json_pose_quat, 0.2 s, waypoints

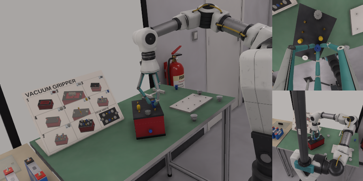R 473 93 138, 0 0 -100, -75 -66 0, 20, tips 0 -16 198, 14 9 200, -15 9 200. Base. Camera -188 721 517, 74 -59 -33, -66 -74 -13
{"arm": {"position": [0.473, 0.093, 0.138], "rotation": [0.000, -0.910, 0.415, 0.000], "gripper": 0.020, "thumb": [0.000, -0.016, 0.198], "index": [0.014, 0.009, 0.200], "middle": [-0.015, 0.009, 0.200]}, "base": [0.000, 0.000, 0.000]}

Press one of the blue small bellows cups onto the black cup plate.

{"arm": {"position": [0.475, 0.089, 0.162], "rotation": [0.013, -0.910, 0.415, -0.008], "gripper": 0.021, "thumb": [0.000, -0.017, 0.198], "index": [0.015, 0.009, 0.199], "middle": [-0.016, 0.009, 0.199]}}
